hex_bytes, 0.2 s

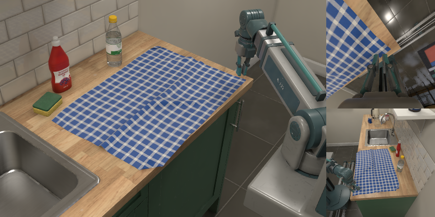R 346 901 1368, 0 100 1, 97 0 25, 9. Base. Camera 1124, 2 63 78, 100 -4 0

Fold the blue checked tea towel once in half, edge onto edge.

75F60A7598008006A0D7F800800800
